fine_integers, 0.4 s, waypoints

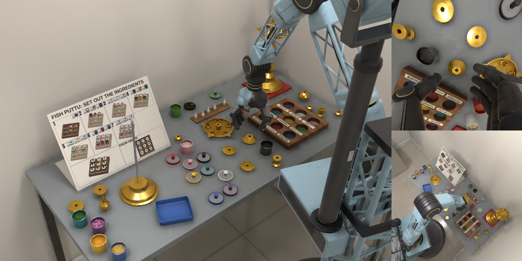R 583 142 88, 0 1 -100, 66 75 0, 69, tips 0 -47 176, 30 45 178, 0 45 178, -30 45 178. Base. Camera -792 842 1284, 74 -25 -63, -32 -95 0
58303,14228,8793,-11112,-29321,-49,6886,0,-4704,17616,3034,4485,17792,0,4512,17780,-3034,4463,17793,0,0,0

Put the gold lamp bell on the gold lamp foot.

58315,14231,8772,-11110,-29322,-47,14829,0,-9182,17621,3034,11552,16437,0,8557,17922,-3034,11527,16522,11,0,0
